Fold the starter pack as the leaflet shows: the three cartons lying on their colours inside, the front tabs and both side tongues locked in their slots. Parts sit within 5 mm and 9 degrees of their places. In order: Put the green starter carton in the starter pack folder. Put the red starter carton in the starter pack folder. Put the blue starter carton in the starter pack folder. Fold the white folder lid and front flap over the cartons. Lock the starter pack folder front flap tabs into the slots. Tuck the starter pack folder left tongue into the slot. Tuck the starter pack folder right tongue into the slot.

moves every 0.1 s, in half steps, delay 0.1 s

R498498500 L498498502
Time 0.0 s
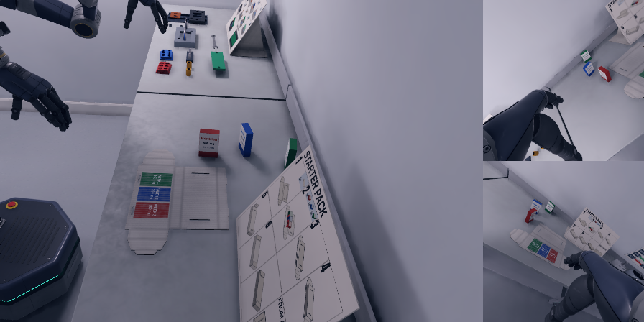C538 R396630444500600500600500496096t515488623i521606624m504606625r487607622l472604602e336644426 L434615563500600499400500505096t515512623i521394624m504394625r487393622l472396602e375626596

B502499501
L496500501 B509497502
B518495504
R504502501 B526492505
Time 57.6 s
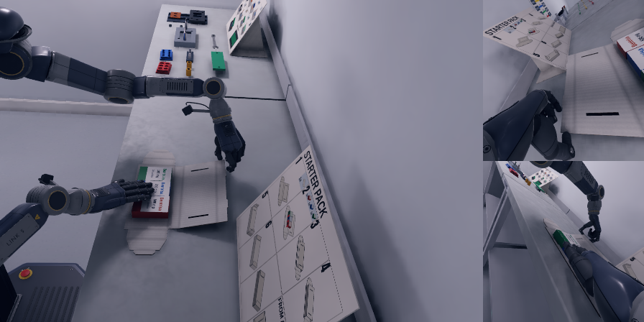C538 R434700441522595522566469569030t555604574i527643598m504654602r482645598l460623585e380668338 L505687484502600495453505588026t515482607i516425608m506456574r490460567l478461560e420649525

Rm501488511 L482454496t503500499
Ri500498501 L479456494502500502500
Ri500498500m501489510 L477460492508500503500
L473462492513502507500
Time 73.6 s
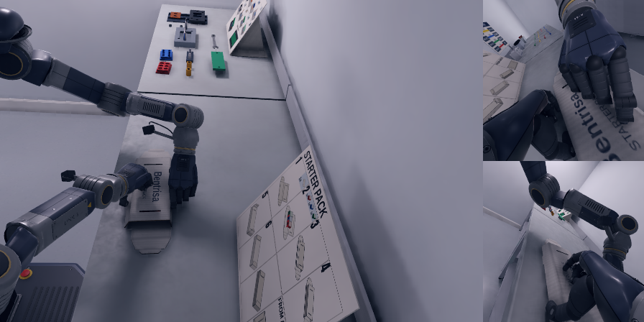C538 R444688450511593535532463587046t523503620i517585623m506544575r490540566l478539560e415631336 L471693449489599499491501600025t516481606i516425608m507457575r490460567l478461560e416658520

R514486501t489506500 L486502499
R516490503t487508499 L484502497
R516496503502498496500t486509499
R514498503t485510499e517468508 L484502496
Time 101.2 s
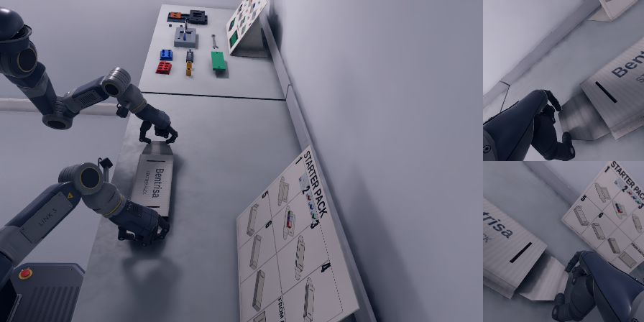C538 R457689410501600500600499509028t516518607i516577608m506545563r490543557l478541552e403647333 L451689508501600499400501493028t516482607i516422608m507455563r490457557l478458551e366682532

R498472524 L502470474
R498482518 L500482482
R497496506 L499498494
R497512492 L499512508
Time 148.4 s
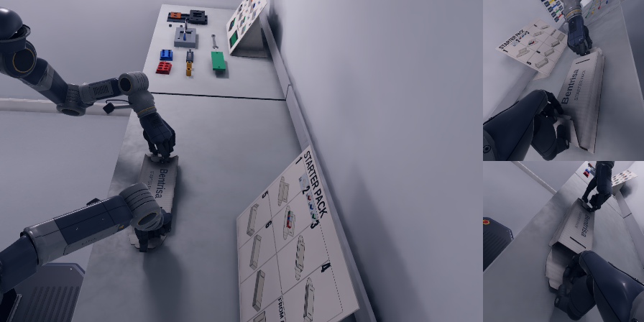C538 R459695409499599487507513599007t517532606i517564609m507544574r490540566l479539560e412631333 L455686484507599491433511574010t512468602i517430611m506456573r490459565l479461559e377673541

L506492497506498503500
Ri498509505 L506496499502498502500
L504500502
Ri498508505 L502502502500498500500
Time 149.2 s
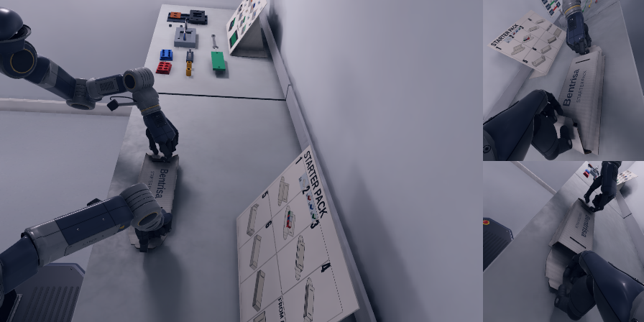C538 R459695409499599487507513599006t517532606i518564608m507544574r490540566l479539560e412631333 L456684483502600496433504574011t516471606i517433609m506456573r490459565l479461559e383669543

hold
Ri498507505 L498502498500516500500
L498504498498530498500
Ri498507505 L498502500498534498500i500501500
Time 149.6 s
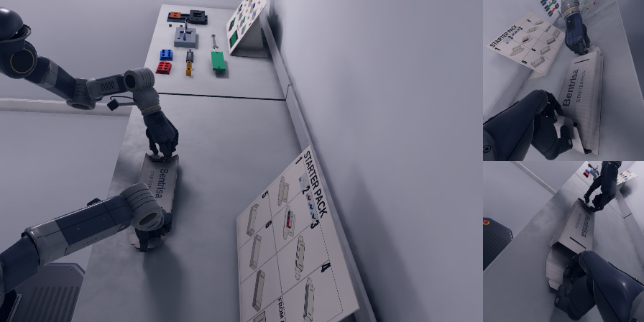C538 R459695409499599487507513599006t517532606i518563608m507544574r490540566l479539560e412631333 L456684483502600496437504577010t516471606i517434608m506456573r490459565l479461559e383669543

Ri498507505 L498502502498534498500t501502501i500499500m500500501r500500501l500500501
L496502500496534498500
Ri498506505 L496504498496530498500
L498502500498518498500e507490505
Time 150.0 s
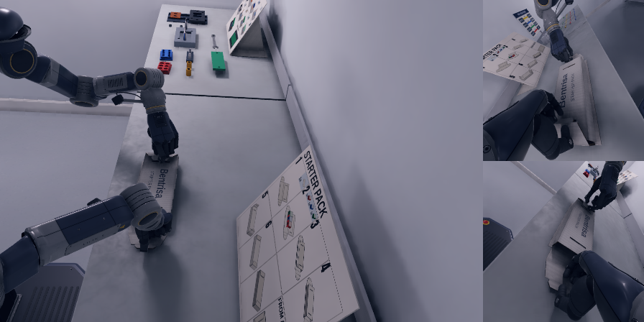C538 R459695410499599487507513599006t517532606i518563608m507544574r490540566l479539560e412631333 L455684483502600493459507591011t517471606i518434608m506457574r490459566l479461559e385667544

Ri498506504
L500502500t500501501
hold
hold
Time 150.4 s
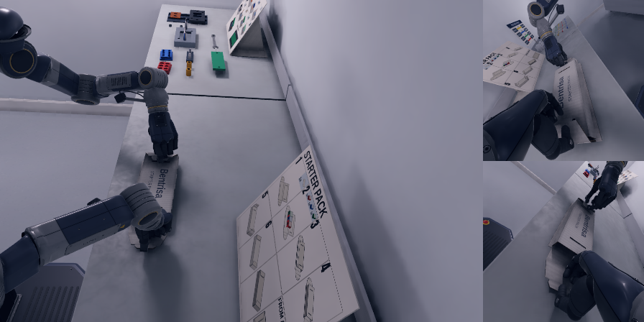C538 R459695410499599487507513599006t517532606i518562608m507544574r490540566l479539560e412631333 L455685483502600492467508594011t518472606i518434608m506457574r490459566l478461560e386666545

hold
L498504500
L498506502
L500508502
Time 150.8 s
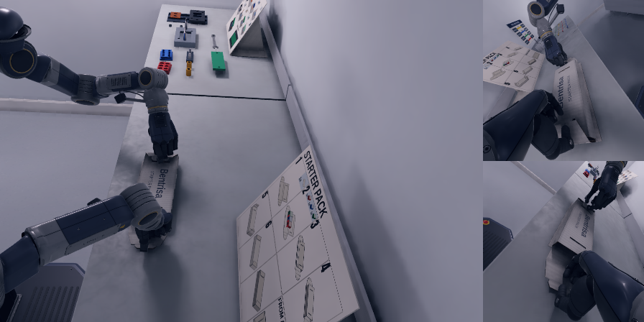C538 R459695410499599487507513599006t517532606i518562608m507544574r490540566l479539560e412631333 L455685483502600492467508594011t518472606i518434608m506457574r490459566l478461560e386666545

Ri499506504 L500508502
hold
Lt499502502
Ri499505504 L500504500
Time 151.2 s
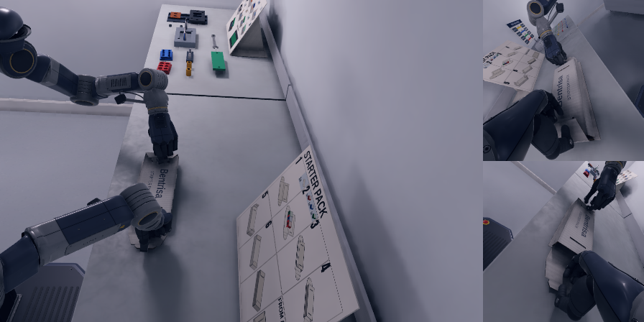C538 R459695410499599487507513599006t517532606i518563608m507544574r490540566l479539560e412631333 L455686484502600492466508594010t518471606i518434608m506457574r490459566l478461560e385666545

hold
hold
hold
Lt499502502
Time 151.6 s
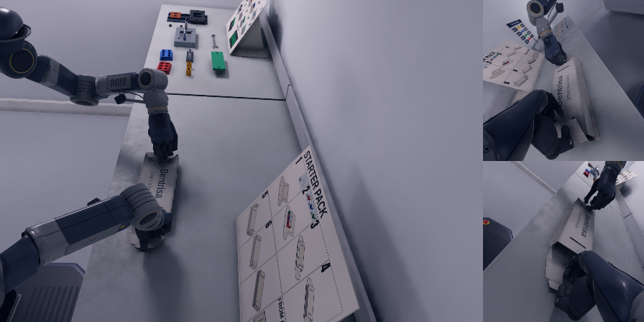C538 R459695410499599487507513599006t517532606i518563608m507544574r490540566l479539560e412631333 L455686484502600492466508594011t517471606i518434608m506457574r490459566l478461560e385666545

Lt499503502
L500506502
L499506506t499502502
hold
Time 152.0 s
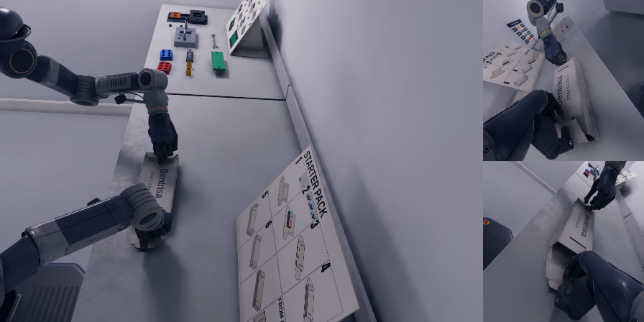C538 R459695410499599487507513599006t517532606i518563608m507544574r490540566l479539560e412631333 L455686484502600492466508594012t517472606i518434608m506457574r490459566l478461560e385667545

L500504502t500502502
Ri498504504
hold
hold
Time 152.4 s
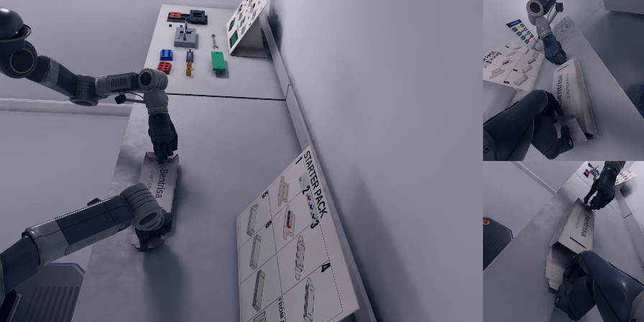C538 R459695410499599487507513599006t517532606i518562608m507544574r490540566l479539560e412631333 L455686485502600492467508594011t517471606i518434608m506457574r490459566l478461560e385667545

L500504496t500503502
L499502492
L499502490t501503502
L499502490
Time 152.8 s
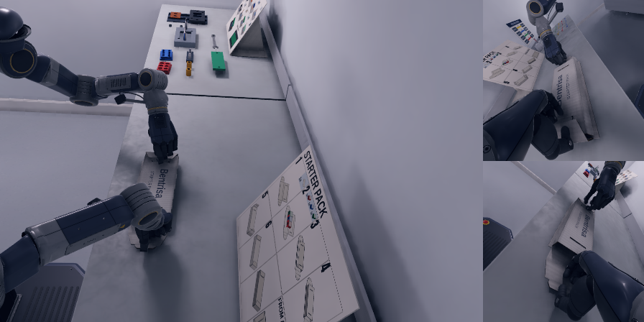C538 R459695410499599487507513599005t517532606i518562608m507544574r490540566l479539560e412631333 L455686484502600492466508594012t516473607i518434608m506457574r490459566l478461560e385667545

L499502488t502501501
L501504486t502500501
L499504488t502499501
hold
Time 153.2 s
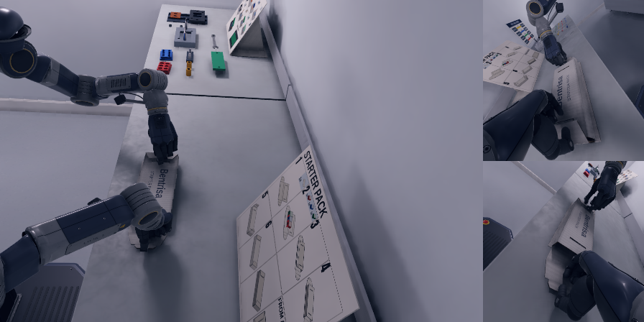C538 R459695410499599487507513599005t517532606i518562608m507544574r490540566l479539560e412631333 L455686483502600493467508594013t517474607i518434608m506457574r490459566l478461560e386667544

L498500498500500500500t501499500
Ri498505505 Lt501499500
L500502498
L500506498494500499500
